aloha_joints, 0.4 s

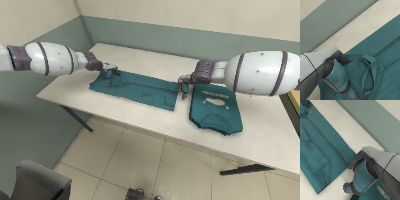R joints 115 36 -115 108 -124 52 -114, 690 -36 888, -13 -5 -99, 92 36 -14, 50, tips 21 23 153, 29 93 155, 6 93 154. L joints 111 69 -118 92 63 -29 38, 734 495 827, -2 1 -100, -100 7 2, 118, tips 21 11 153, 30 -126 155, 6 -130 154. Torso joints 486. Base. Head 17 53. Camera 183 22 1441, 57 18 -80, 30 -96 0
[1.934, 1.201, -2.063, 1.609, 1.108, -0.504, 0.667, 0.99, 0.021, 0.011, 0.153, 0.030, -0.126, 0.155, 0.006, -0.130, 0.154, 2.010, 0.621, -2.006, 1.884, -2.160, 0.904, -1.986, 0.42, 0.021, 0.023, 0.153, 0.029, 0.093, 0.155, 0.006, 0.093, 0.154, 0.486, 0.000, 0.000, 0.000, 0.301, 0.929]

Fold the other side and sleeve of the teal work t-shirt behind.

[1.926, 1.212, -2.058, 1.621, 1.086, -0.492, 0.684, 1.00, 0.021, 0.013, 0.153, 0.030, -0.131, 0.153, 0.005, -0.131, 0.154, 2.010, 0.621, -2.006, 1.884, -2.160, 0.904, -1.986, 0.42, 0.021, 0.023, 0.153, 0.029, 0.093, 0.155, 0.006, 0.093, 0.154, 0.486, 0.000, 0.000, 0.000, 0.301, 0.929]
